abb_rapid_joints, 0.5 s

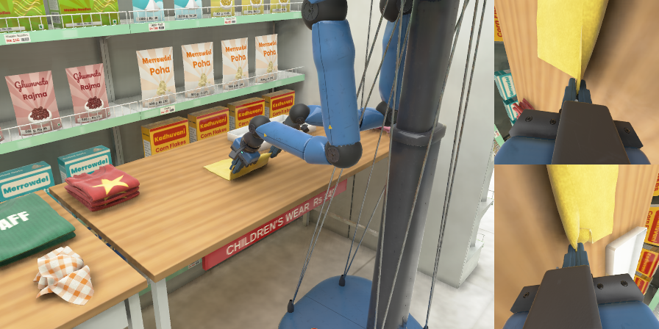R joints -44 -9 106 -25 -74 -41, 421 -12 855, 56 -3 -83, 83 -4 56, 4. L joints -5 -20 116 -1 -61 -88, 431 190 856, 56 -3 -83, -83 4 -56, 7. Torso joints 737. Base. Camera -518 1152 1454, 62 -67 -40, -74 -68 -1
T_ROB_R: MoveAbsJ [-44.2,-8.5,105.8,-25.1,-74.5,-41.1], vmax, fine, tool0;
T_ROB_R: g_MoveTo 4.4;
T_ROB_L: MoveAbsJ [-4.7,-20.4,115.7,-1.0,-61.4,-88.1], vmax, fine, tool0;
T_ROB_L: g_MoveTo 7.3;
Set_torso [737.3];
Set_base [0.0,0.0,0.0];

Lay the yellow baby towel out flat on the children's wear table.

T_ROB_R: MoveAbsJ [-48.4,-11.3,105.2,-26.6,-73.7,-35.9], vmax, fine, tool0;
T_ROB_R: g_MoveTo 1.6;
T_ROB_L: MoveAbsJ [-5.0,-24.8,115.6,-1.2,-58.0,-87.7], vmax, fine, tool0;
T_ROB_L: g_MoveTo 7.2;
Set_base [0.0,-0.1,0.0];
